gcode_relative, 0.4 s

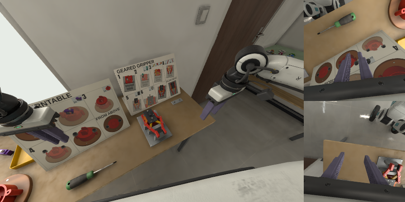R 362 -318 178, 0 1 -100, -29 96 0, 60. L 356 312 171, 0 0 -100, -3 100 0, 21. Base. Head -10 49. Camera 147 -14 568, 65 -12 -75, -17 -98 0

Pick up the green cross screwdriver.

M100 (base) -1.4 0.0 0.7
